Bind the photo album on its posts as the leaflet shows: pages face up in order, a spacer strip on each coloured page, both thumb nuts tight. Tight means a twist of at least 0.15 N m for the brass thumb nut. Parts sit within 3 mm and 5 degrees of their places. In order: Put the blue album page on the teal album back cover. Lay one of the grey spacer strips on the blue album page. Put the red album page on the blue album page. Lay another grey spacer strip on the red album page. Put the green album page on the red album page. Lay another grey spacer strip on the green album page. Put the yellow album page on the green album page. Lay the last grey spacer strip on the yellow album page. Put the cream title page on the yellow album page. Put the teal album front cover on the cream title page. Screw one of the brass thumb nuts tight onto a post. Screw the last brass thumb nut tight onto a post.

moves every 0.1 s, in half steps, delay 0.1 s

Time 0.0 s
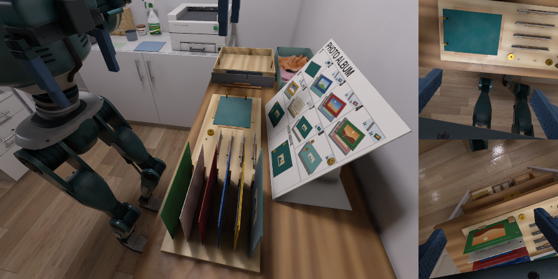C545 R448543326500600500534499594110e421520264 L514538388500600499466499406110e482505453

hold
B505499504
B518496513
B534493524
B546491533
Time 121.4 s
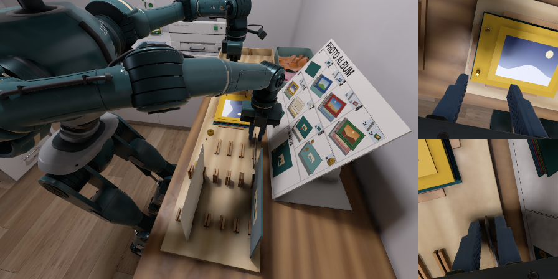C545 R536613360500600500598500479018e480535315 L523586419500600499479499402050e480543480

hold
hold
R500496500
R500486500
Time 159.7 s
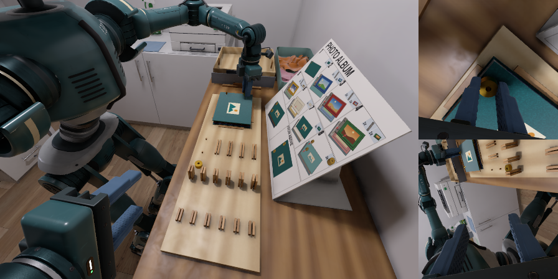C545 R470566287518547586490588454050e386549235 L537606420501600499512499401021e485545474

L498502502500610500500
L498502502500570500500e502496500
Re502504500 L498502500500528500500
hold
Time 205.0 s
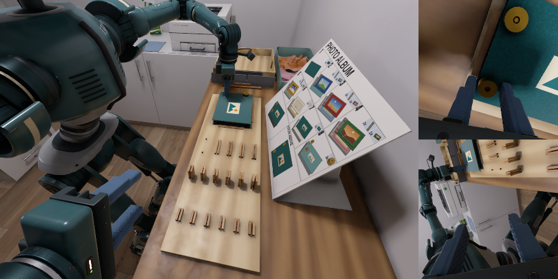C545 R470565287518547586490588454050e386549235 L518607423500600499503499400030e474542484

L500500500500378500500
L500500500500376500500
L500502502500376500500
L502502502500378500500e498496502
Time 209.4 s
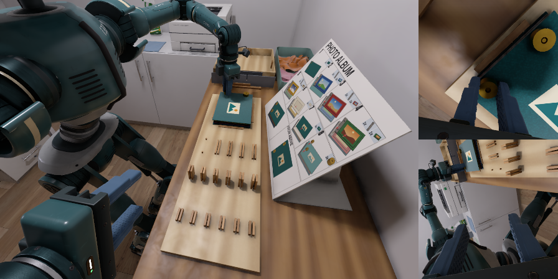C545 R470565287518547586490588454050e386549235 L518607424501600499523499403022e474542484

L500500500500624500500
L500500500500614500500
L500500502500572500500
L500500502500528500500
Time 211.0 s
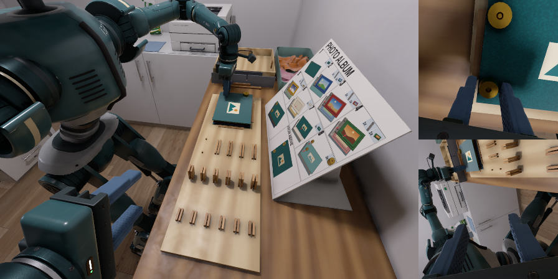C545 R470565287518547586490588454050e386549235 L518607424500600499480499402030e474542485

L498500498500376500500
L500500500500376500500
L502502500500378500500e500498500
L502502500500378500500
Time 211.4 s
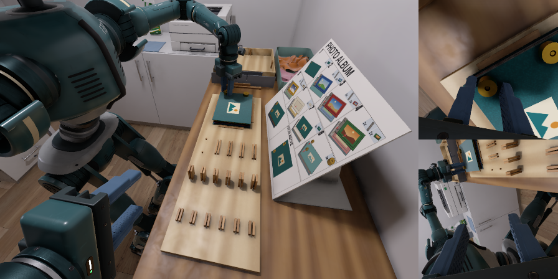C545 R470565287518547586490588454050e386549235 L518607424501600500564499423030e474542484

L502500500498378500500
L500498502498376500500
L500498502500376500500e498496502
L500500500500378500500
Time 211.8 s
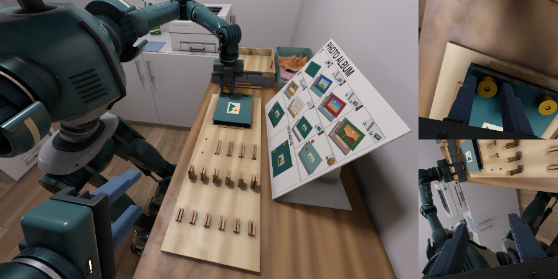C545 R470565287518547586490588454050e386549235 L517607424501600500600499502030e474542484

L500500498500378500500
L500500500500378500500
L500500500500378500500e500496500
L500500500500378500500
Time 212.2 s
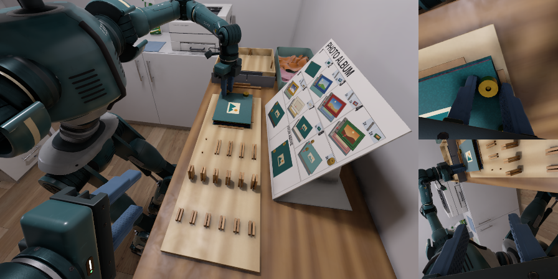C545 R470565287518547586490588454050e386549235 L517607424501600501561499579030e474542484

L500500500500376500500
L500500500500376500500
L500500500500378500500e500498500
L498500500500378500500
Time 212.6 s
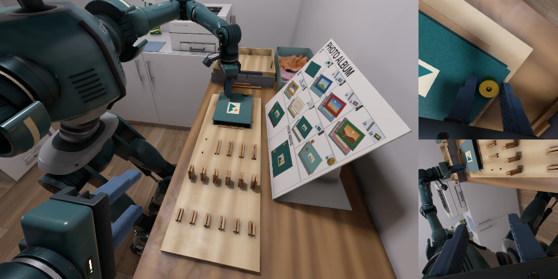C545 R470565287518547586490588454050e386549235 L517607423500600501476499597030e474542484

L498500500500378500500
L498500502500376500500
L498502502500386500470e500498498
L500500500500428500500
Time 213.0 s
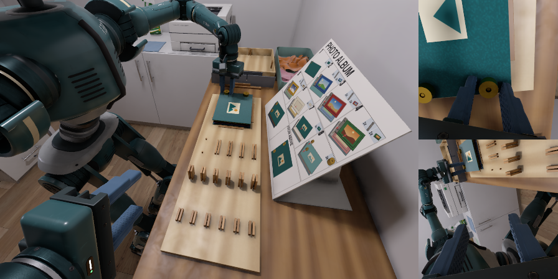C545 R470566287518547586490588454050e386549235 L517607423499600500409499542030e474542485

L500498498500472500500
hold
L500498500500508500500
L500498500500550500500
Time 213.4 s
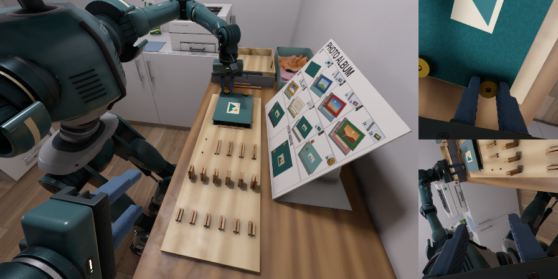C545 R470565287518547586490588454050e386549235 L517607423499600500401499511022e474542485

L500498500500596500500
L500500500500618500500e503498496
L500500500500622500500
L500498500500622500500
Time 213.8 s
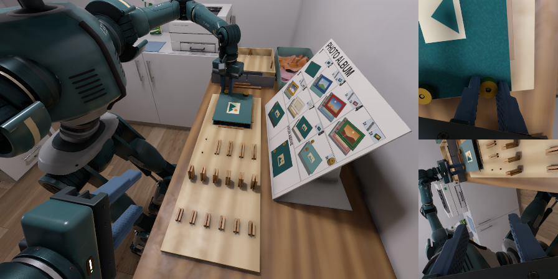C545 R470565287518547586490588454050e386549235 L517607423500600501422499563022e474542485

L500498500500622500500
L500498500500624500500e503498496
L500498500500624500500
L500498500500622500500
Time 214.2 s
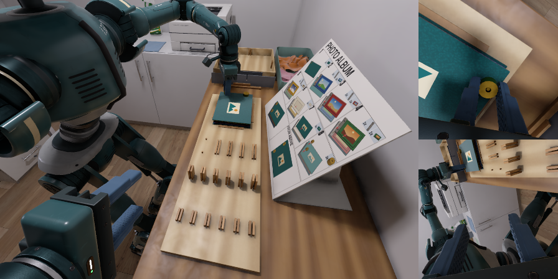C545 R470566287518547586490588454050e386549235 L516607424500600501500499600022e474542485

L500498500500622500500e503494496
L500500500500624500500
L500500500500624500500
L500500500500622498500
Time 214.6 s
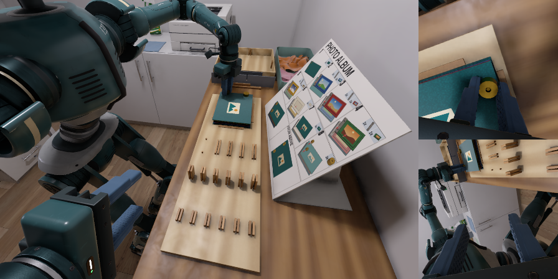C545 R470566287518547586490588454050e386549235 L517607424500600500578499562022e474541484

L500500500500622498500
L500500500500622500500e500496500
L500500500500624500500
L500500500500624500500
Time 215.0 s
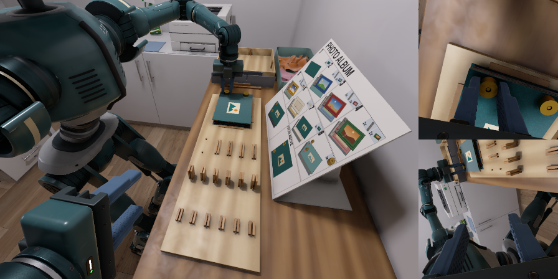C545 R470565287518547586490588454050e386549235 L517607424501600500598499478022e474542484

L500500498500622500500
L500500500500622500500
L500500500500622500500e500496500
L500500500500622500500
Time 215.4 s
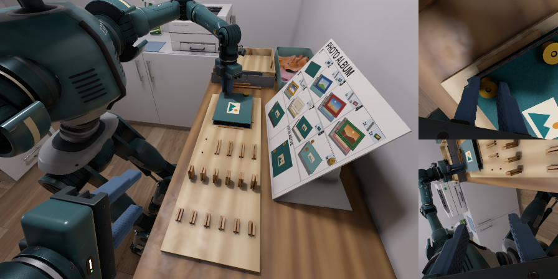C545 R470565287518547586490588454050e386549235 L518607424500600499544499410022e474542484

L500498498500624500500
L500498498500624500500
L500498498500614500500e500498500
L500498500500572500500
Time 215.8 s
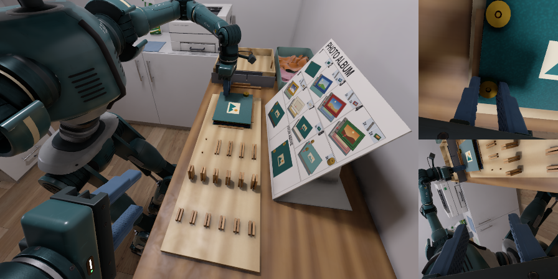C545 R470566287518547586490588454050e386549235 L518607423499600499457499410022e474542484

L500498500500528500500
hold
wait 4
L498496498
hold
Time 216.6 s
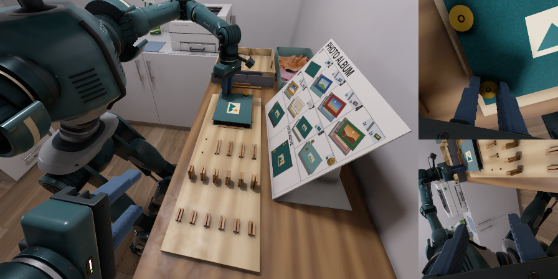C545 R470565287518547586490588454050e386549235 L518607423499600499431499428022e474542484

hold
hold
L500498500498500500515
L500498500498500500509
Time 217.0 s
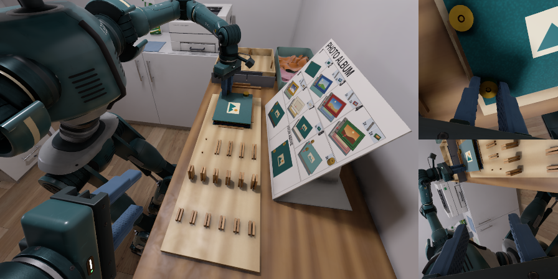C545 R470565287518547586490588454050e386549235 L517607423499600500431499428022e474542484

hold
hold
L500502500500474500500
L500500500500428500500
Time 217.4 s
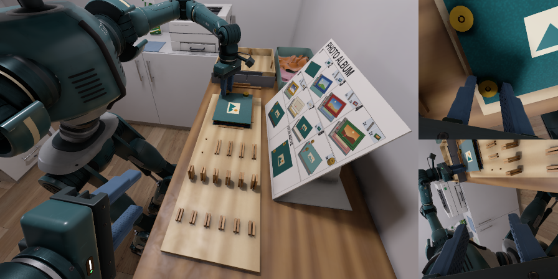C545 R470565287518547586490588454050e386549235 L517607423499600499431499428031e474542484

L500500500500394500500e500498500
L498500502500380500500
L498500500500378500500
L500500500500378500500e503496496
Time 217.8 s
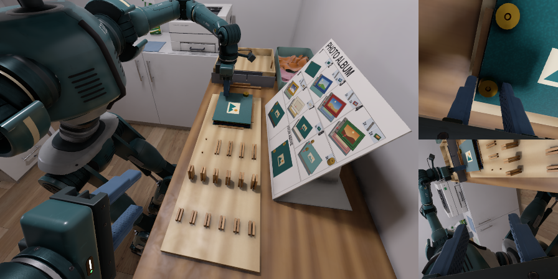C545 R470565287518547586490588454050e386549235 L518607423500600499490499400031e474542485

L502502498500380500500
L502500498500380500500
L500500500498378500500
L500500500498378500500
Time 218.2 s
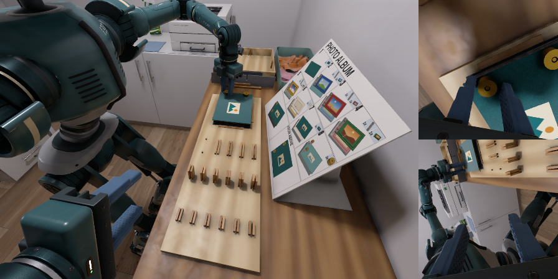C545 R470566287518547586490588454050e386549235 L518607424501600500571499429031e474542484

L500500500500380500500e500498500
L500502500500380500500
L500500500500378500500
L500500502500378500500e498496502
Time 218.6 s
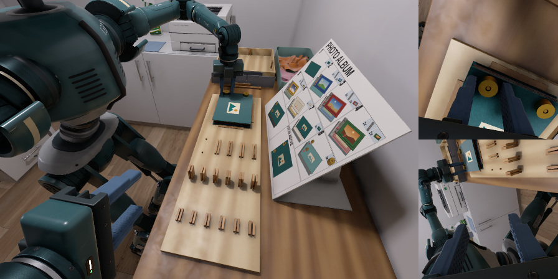C545 R470565287518547586490588454050e386549235 L517607424501600500600499510031e474542484

L500500502500378500500
L500498498500380500500
L498498498500380500500
L498500500500378500500e500498500
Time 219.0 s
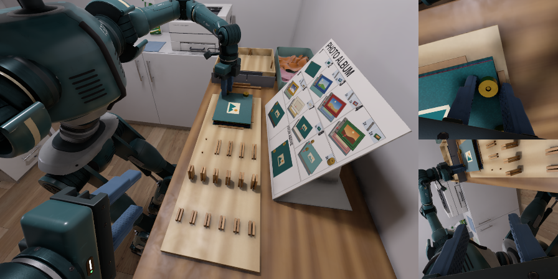C545 R470565287518547586490588454050e386549235 L517607424501600501555499583031e474542484

L500500502500378500500
L500500500500378500500
L500500500500380500500
L500500500500380500500e498496502
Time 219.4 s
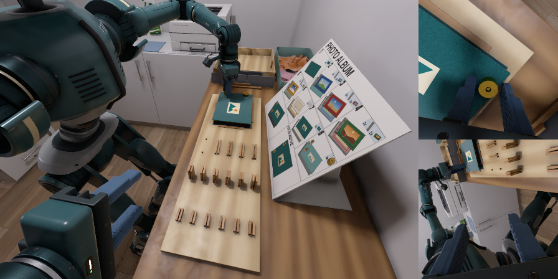C545 R470565287518547586490588454050e386549235 L516607423500600501470499595031e474542484

L502500500500404500492
L502498500500452500500
L500500500
L500500500500500500492
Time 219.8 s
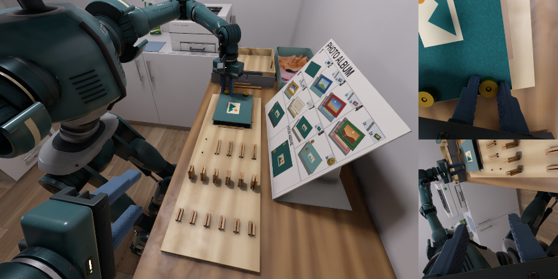C545 R470565287518547586490588454050e386549235 L517607423499600501419499558023e474542484

hold
hold
L500500500500524500500
L500500500500564500500
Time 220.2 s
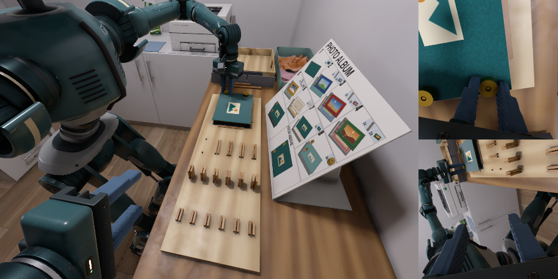C545 R470565287518547586490588454050e386549235 L517607423499600501419499558022e474542484

L500500500500594500500
L500500500500604500500e500496500
L500502500500606500500
L500502500500606500500
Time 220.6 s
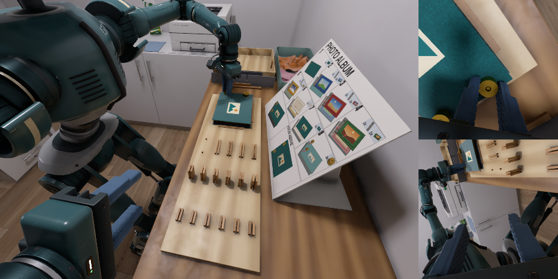C545 R470565287518547586490588454050e386549235 L516607423500600501464499593022e474542484

L500502500500606500500
L500502500500606500500
L500502500500606500500e503496496
L500502498500606500500
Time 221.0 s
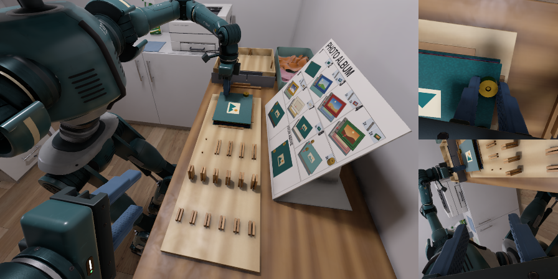C545 R470566287518547586490588454050e386549235 L516607424500600501540499592022e474542484

L500502498500606500500
L500502500500606500500
L500502500500582500500
L500502500500542500500
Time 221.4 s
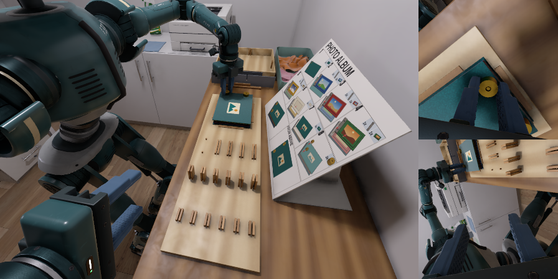C545 R470565287518547586490588454050e386549235 L517607424501600500593499538022e474542484

hold
hold
L500502498500546500500e500492500
L500502498500594500500
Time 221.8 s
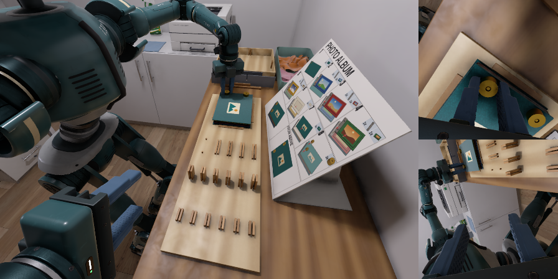C545 R470565287518547586490588454050e386549235 L517607424501600500598499520022e474542484

L500502498500616500500
L500502500500616500500
L500500500500616500500
L500500500500616500500e500498500
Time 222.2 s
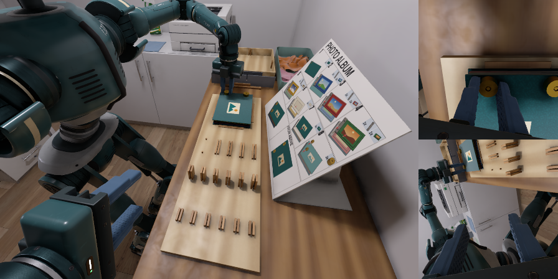C545 R470565287518547586490588454050e386549235 L517607424501600500585499448022e474542484

L500502500500618500500
L500502500500618500500
L500502500500618500500
L500502498500610500500e503496496
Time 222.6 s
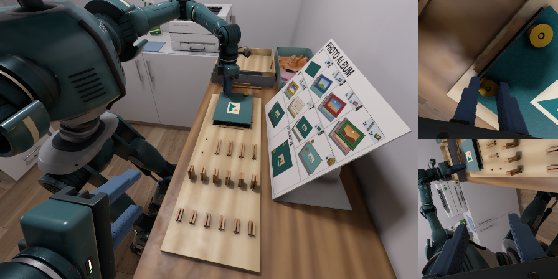C545 R470565287518547586490588454050e386549235 L518607424500600499517499401023e474542484

L500502498500570500500
hold
hold
hold
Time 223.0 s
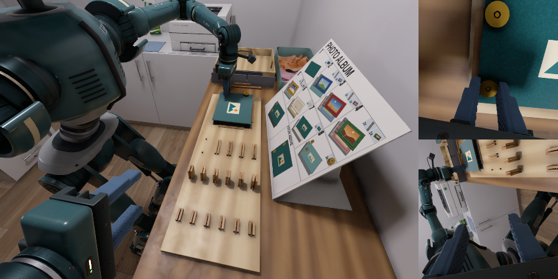C545 R470565287518547586490588454050e386549235 L518607423500600499467499406021e474541484

L500502500500540500500
L500502500500570500500
L500502500500554500500
L500502500500522500500
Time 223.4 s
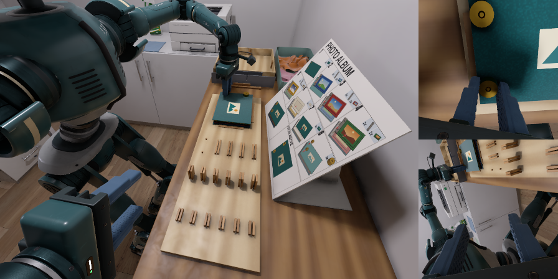C545 R470565287518547586490588454050e386549235 L518607423500600499444499417023e474542484

hold
hold
L500500500500500500514
L500500500500500500512
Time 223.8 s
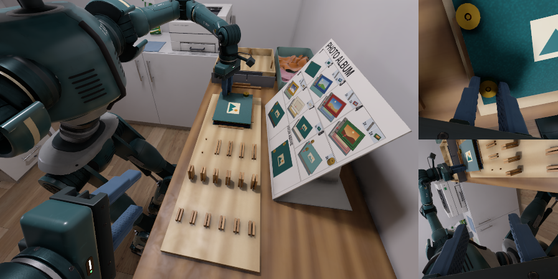C545 R470565287518547586490588454050e386549235 L518607423500600499437499422022e474542484

hold
hold
L500498500
L500480498
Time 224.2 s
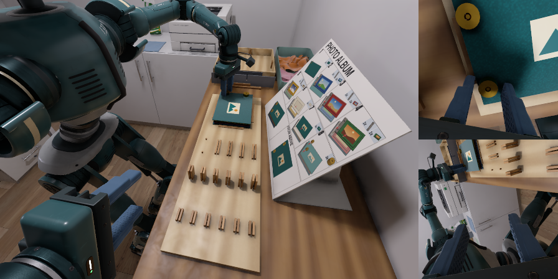C545 R470565287518547586490588454050e386549235 L518607423500600499437499422034e474542484

L498456498500500500505
L488432498
L476418498500500500512
L462412496
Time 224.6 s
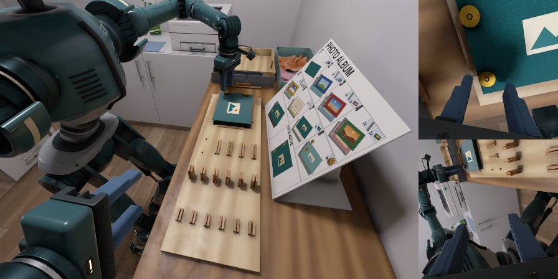C545 R470565287518547586490588454050e386549235 L517599423500600499437499423039e473540485

L452410494500500502509e483470507
L446410496e483472507
L446416497502500500504
L456432499
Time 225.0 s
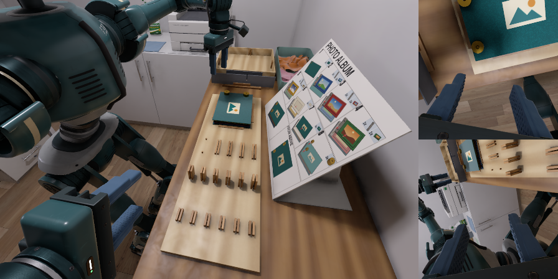C545 R470565287518547586490588454050e386549235 L507580422500600499437499423057e469535487

L468452497500500502500
L482474497
hold
hold
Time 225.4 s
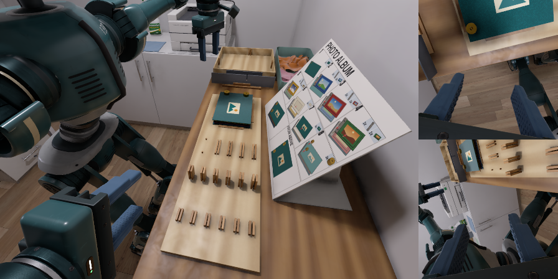C545 R470565287518547586490588454050e386549235 L500569421500600499437499423060e468532488

hold
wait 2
L502502500
hold
hold
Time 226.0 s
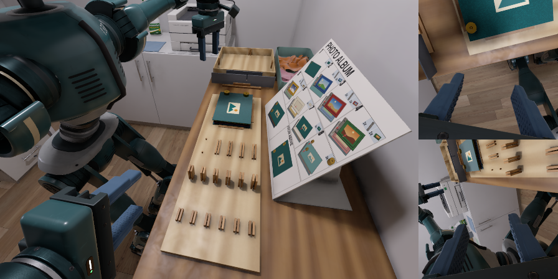C545 R470565287518547586490588454050e386549235 L500569421499600499437499423060e468532488

hold
hold
hold
hold
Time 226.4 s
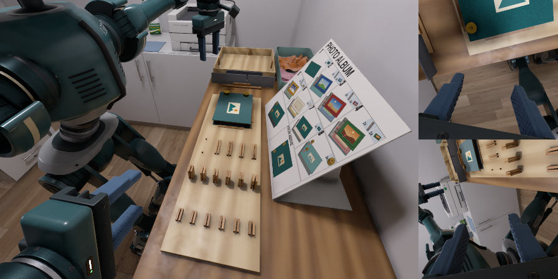C545 R470565287518547586490588454050e386549235 L500569421499600499437499423060e468533488

hold
hold
hold
hold
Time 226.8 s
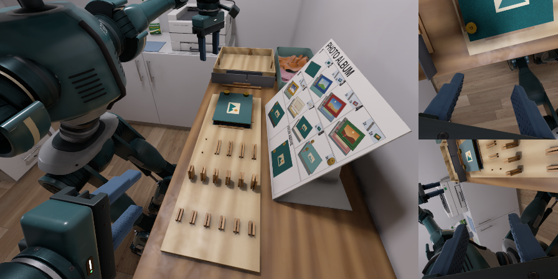C545 R470565287518547586490588454050e386549235 L500569421499600499437499423060e468532488

done
